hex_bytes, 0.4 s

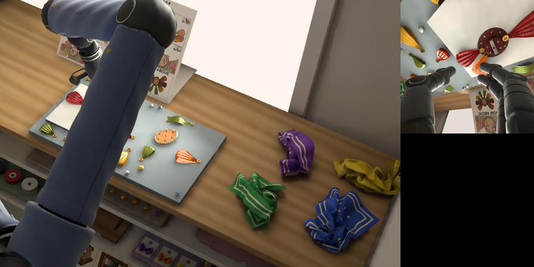R -139 1339 1355, 32 95 0, -41 14 90, 49, tips 0 -37 176, 15 35 178, -15 35 178. Camera 1416, 6 73 68, 100 -8 0

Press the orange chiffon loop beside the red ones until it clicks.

81F80F81D800800800AD7800800800800800800800800800
